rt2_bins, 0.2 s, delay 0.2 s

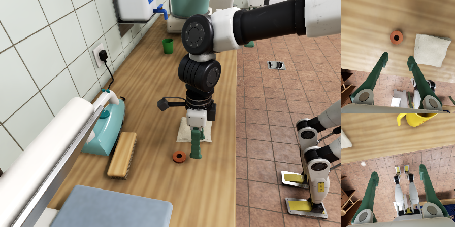R 513 17 220, 0 0 -100, 0 -100 0, 124. L 650 451 61, 0 1 -100, 0 -100 -1, 60. Camera 600 881 567, 21 -72 -66, -97 -22 -7

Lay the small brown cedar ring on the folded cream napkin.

0 128 128 128 128 128 128 0 144 132 131 127 129 129 131
